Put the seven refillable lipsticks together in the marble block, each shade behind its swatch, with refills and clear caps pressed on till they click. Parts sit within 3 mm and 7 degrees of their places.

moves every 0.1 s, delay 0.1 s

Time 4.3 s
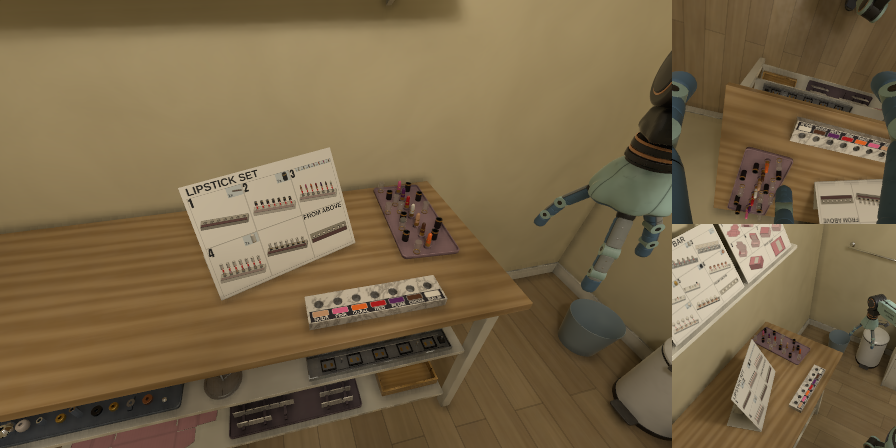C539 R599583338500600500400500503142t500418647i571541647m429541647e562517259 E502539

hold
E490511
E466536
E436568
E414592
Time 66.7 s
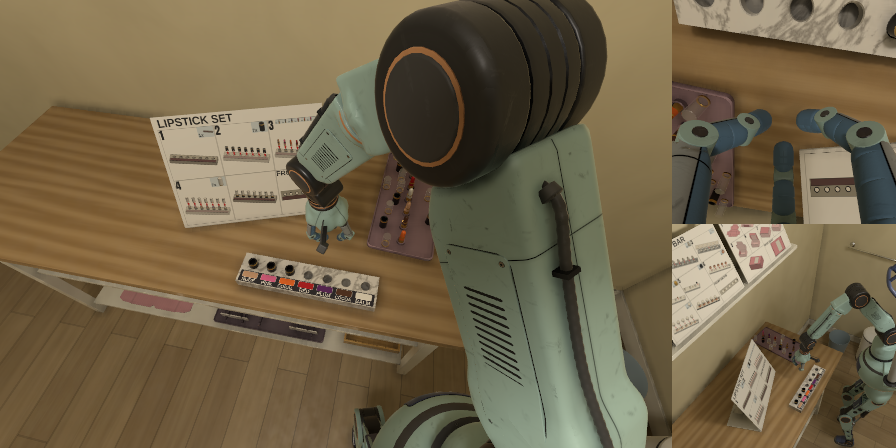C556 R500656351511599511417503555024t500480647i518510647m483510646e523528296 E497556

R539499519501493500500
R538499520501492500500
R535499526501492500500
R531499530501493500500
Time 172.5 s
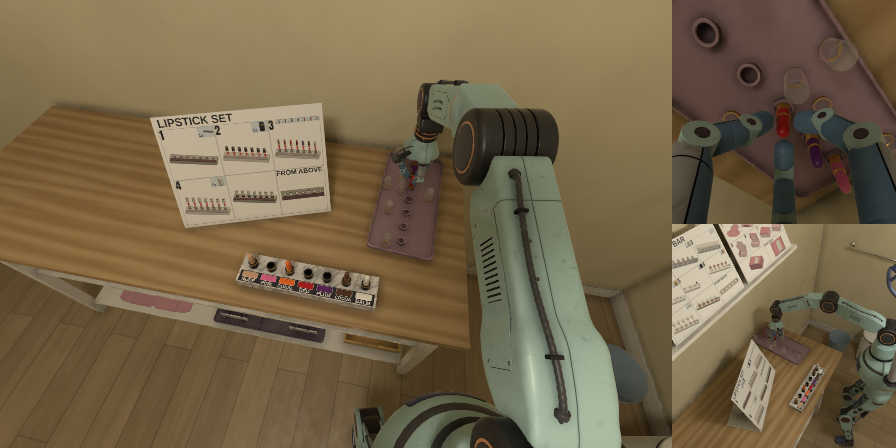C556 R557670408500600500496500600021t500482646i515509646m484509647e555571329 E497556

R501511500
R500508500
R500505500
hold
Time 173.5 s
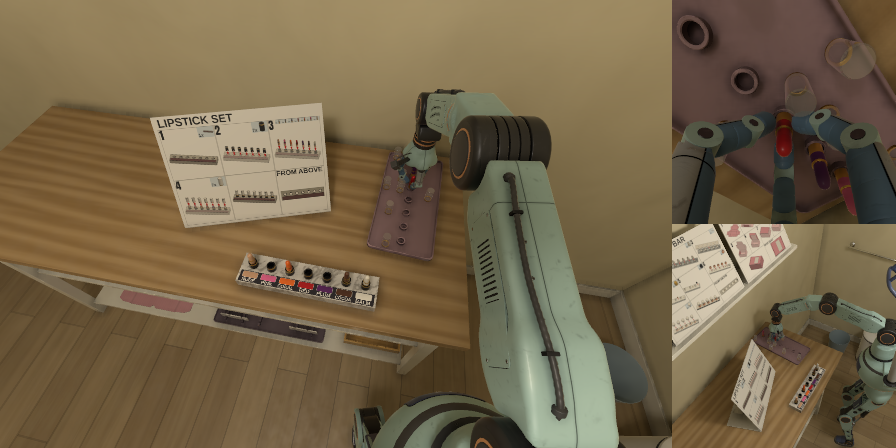C556 R558675408500600500496500600015t500485646i513507647m486508647e555574330 E497556

Rt500504500i498499500m502499500
Rt500502499i496498498m504498498
Rt500507496i489493493m512493493
Rt500513492i482489487m519489487
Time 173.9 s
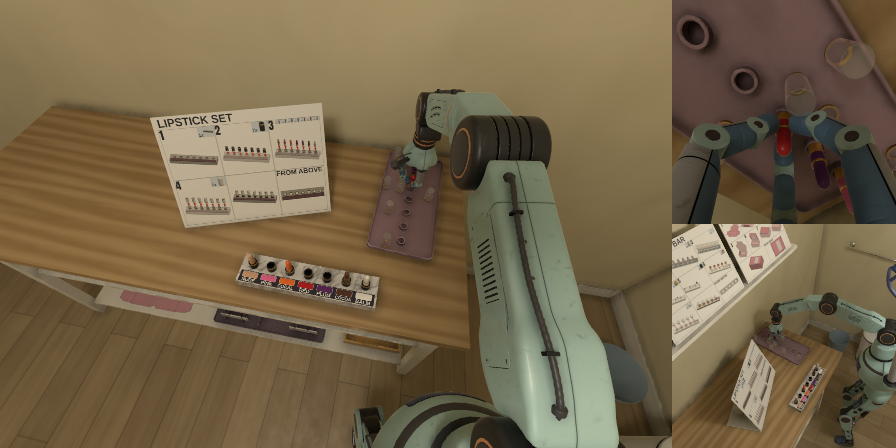C556 R558675408500600500496500600012t500487647i512507647m487508647e555574330 E497556

Rt500515491i480489486m520488486
Rt500514492i481490487
Ri481490488
hold
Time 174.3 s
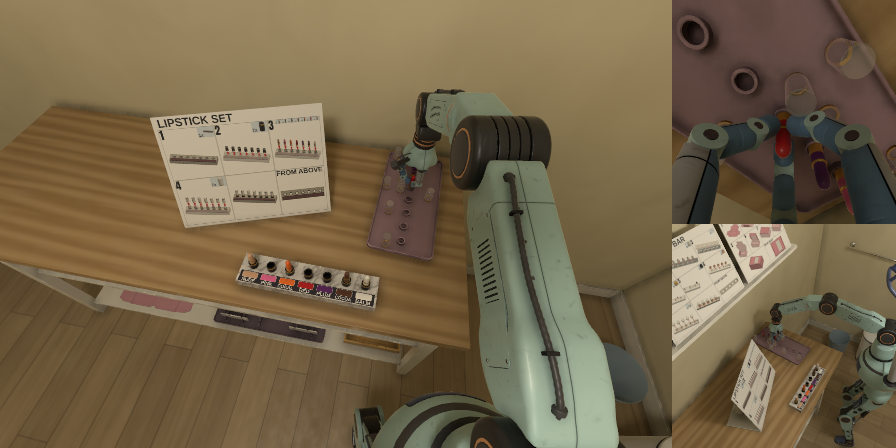C556 R558675408500600500496500600009t500488645i510505646m489507646e555574330 E497556

hold
R500494500
R500486500
R500479500
R501474499
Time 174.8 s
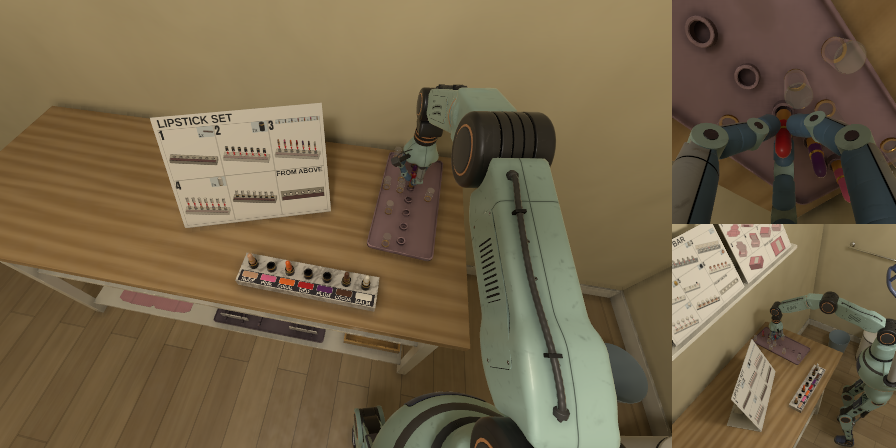C556 R558671408500600500496500600009t500488645i510505646m489507646e555572329 E497556

R500466499
R499461498
R493467491500498500500
R486477483500495500500
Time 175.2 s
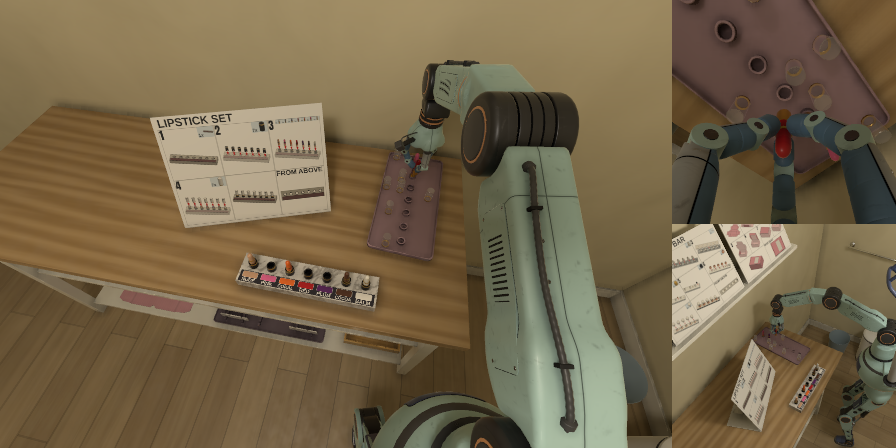C556 R557656407500600500495500600009t500488645i510505646m489507646e555563327 E497556

R479488475499493500500
R474496469499491500500
R473500466499490500500
R472500465500490500500
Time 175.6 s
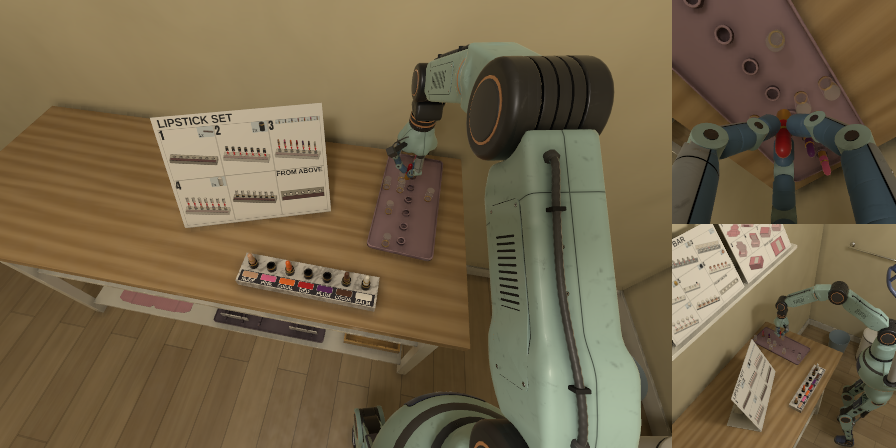C556 R548652396500600500483500599009t500488645i510505646m489506646e551550320 E497556

R472500465500490500500
R472500465499490500500
R472500466499490500500
R472500466499490500500
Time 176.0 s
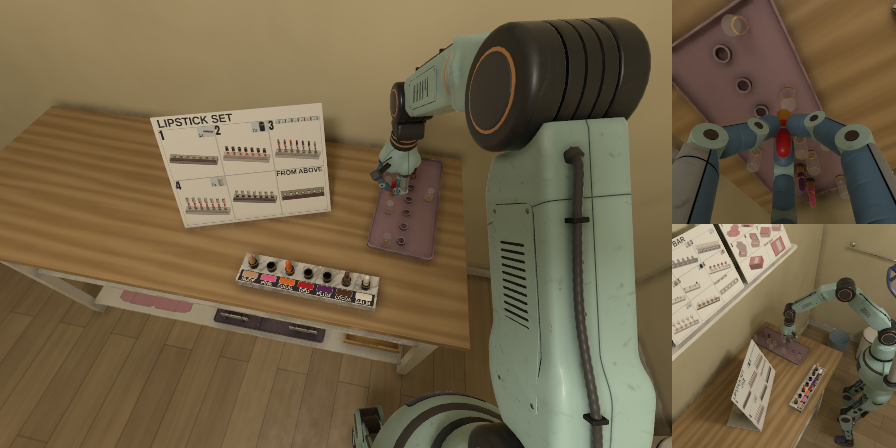C556 R535652380500600500469500595009t500488645i510505646m489506646e545538312 E497556

R472500466499490500500
R472500466499490501500
R471499467500490501500
R470499469500491500500
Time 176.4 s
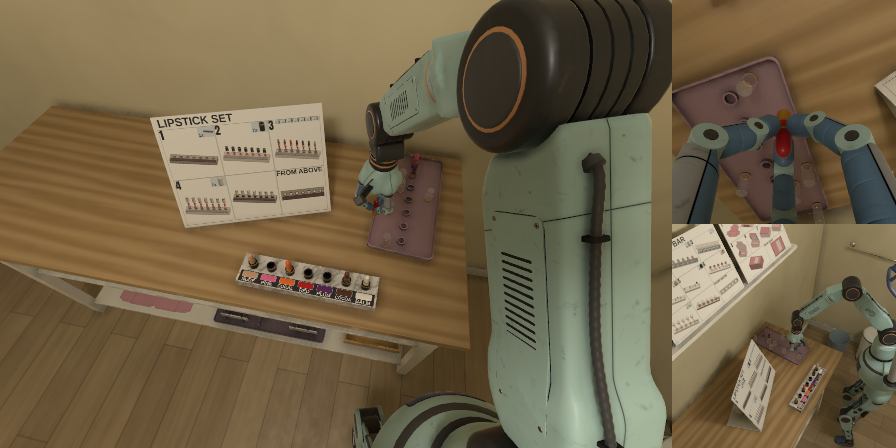C556 R523652365500600500454500589009t500488645i510505646m489506646e539531304 E497556

R467500470499491500500
R465501471499491500500
R465502472499491500500
R465501473499491501500
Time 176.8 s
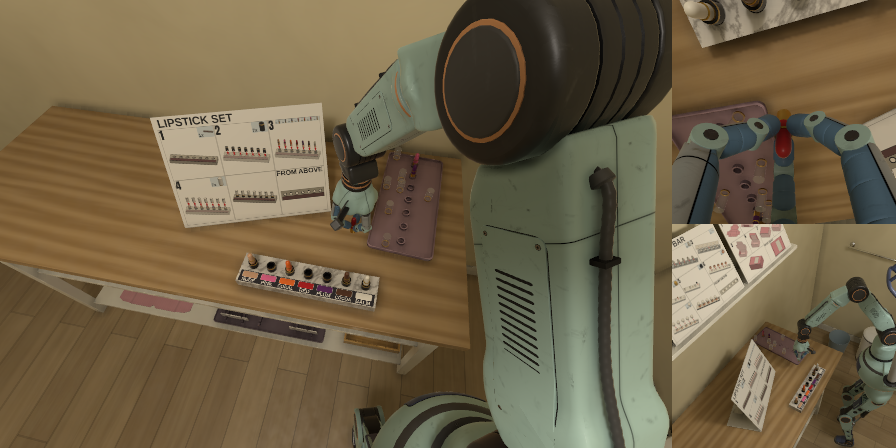C556 R508652352501600500443500582009t500488645i510505646m489506646e533527298 E497556

R465501473500491501500
R465501472500491500500
R465501473499491500500i481491488m520489487
R466502475499491501500
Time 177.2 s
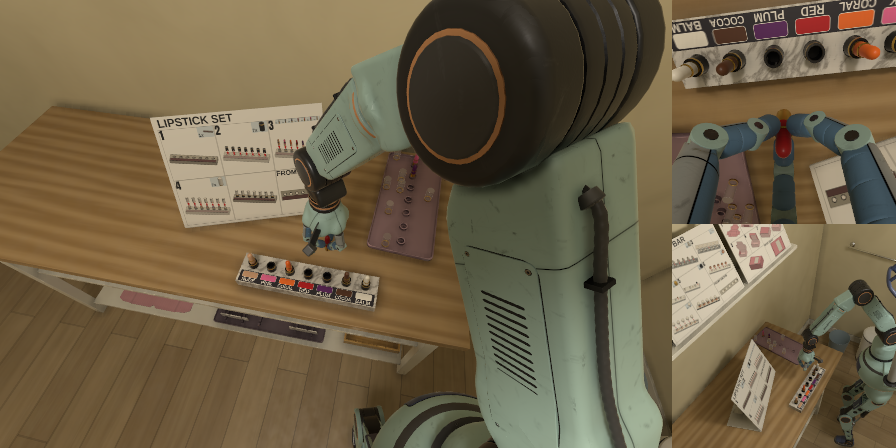C556 R493653340501600500432500573009t500488645i510505646m489506646e525525293 E497556

R473508480500494501500
R482514486500496501500
R491519493
R497519498
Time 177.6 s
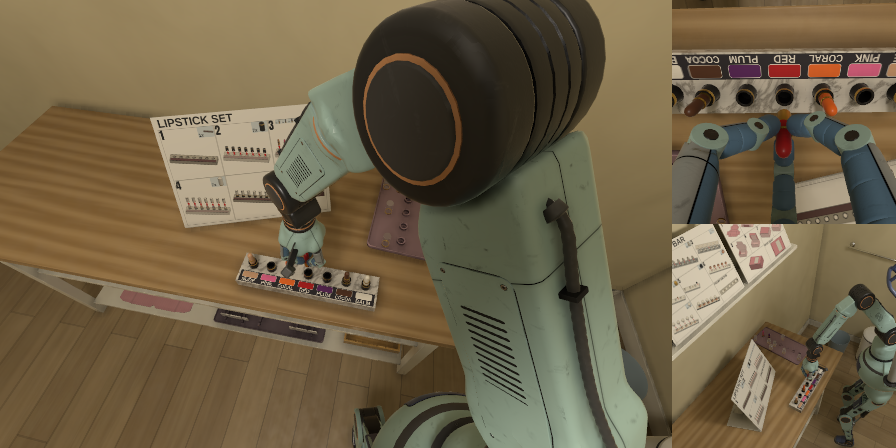C556 R483657332500600500426500567009t500488645i510505646m489507646e519526291 E497556

R500515500
R500509500500500500500
R500504500
R500501500
